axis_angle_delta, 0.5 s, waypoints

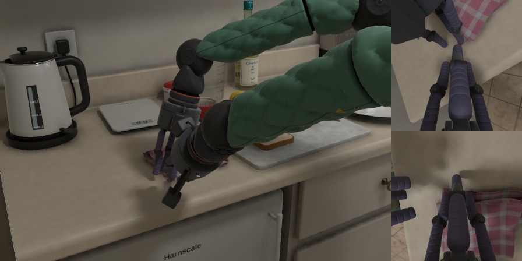R 751 -182 20, 21 27 -94, 97 -16 17, 29. L 704 -132 52, 54 -54 -65, -82 -51 -26, 26. Camera 446 543 443, 28 -88 -39, -95 -30 -2

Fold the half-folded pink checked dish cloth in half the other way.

right position: 1.4 0.6 2.7; rotation: 0.76 0.64 0.15 0.4; gripper: 2.9
left position: 0.0 0.0 0.0; rotation: -0.10 -0.45 0.89 0.2
